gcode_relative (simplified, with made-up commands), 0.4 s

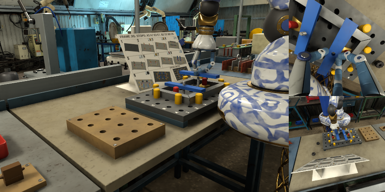R 212 -293 114, 8 1 -100, -71 -70 -6, 18, tips 0 -32 146, 7 8 142, -3 8 144. Base. Camera 432 638 298, 2 -96 -29, -100 -1 -2

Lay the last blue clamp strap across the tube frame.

G91 G1 X-0.7 Y-0.9 Z-1.9 A-0.1 B-0.6 C-0.5 S3.3
